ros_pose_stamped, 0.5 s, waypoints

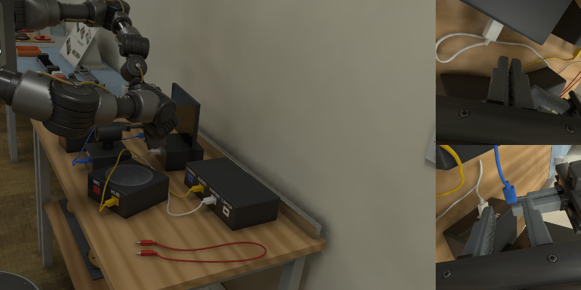R 525 166 133, -32 81 -50, -37 37 85, 33. L 524 240 113, 37 -37 -85, 60 -60 53, 3. Base. Camera 740 -1082 635, 1 93 -38, 99 4 12
right_pose: {position: {x: 0.5253, y: 0.1662, z: 0.1332}, orientation: {x: 0.252, y: -0.828, z: -0.499, w: 0.043}}
right_gripper: {position: 0.0328}
left_pose: {position: {x: 0.5235, y: 0.2400, z: 0.1128}, orientation: {x: 0.889, y: 0.369, z: 0.103, w: 0.253}}
left_gripper: {position: 0.0033}
base: {forward: 0.0000, left: 0.0000, turn_left: 0.000}

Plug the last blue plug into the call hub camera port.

right_pose: {position: {x: 0.5070, y: 0.2106, z: 0.1068}, orientation: {x: 0.256, y: -0.833, z: -0.489, w: 0.039}}
left_pose: {position: {x: 0.5243, y: 0.2381, z: 0.1128}, orientation: {x: 0.888, y: 0.368, z: 0.107, w: 0.254}}
left_gripper: {position: 0.0000}
